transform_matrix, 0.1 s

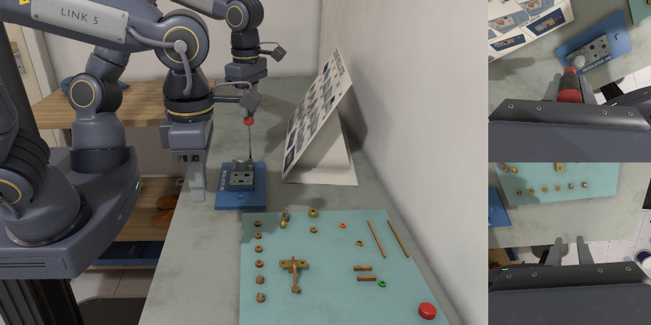R 406 -276 1047, 0 0 -100, 1 -100 0, 24. L 476 117 1032, 0 0 -100, -58 -81 0, 29. Base. Camera 498 -761 1350, -4 88 -47, 100 2 -4
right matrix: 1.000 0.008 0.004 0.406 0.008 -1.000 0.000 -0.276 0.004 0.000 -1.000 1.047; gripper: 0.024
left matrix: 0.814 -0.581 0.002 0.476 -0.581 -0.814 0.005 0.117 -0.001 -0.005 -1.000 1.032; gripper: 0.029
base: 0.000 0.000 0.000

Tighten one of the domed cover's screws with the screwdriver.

left matrix: 0.642 -0.766 0.002 0.476 -0.766 -0.642 0.004 0.118 -0.002 -0.004 -1.000 1.030; gripper: 0.001
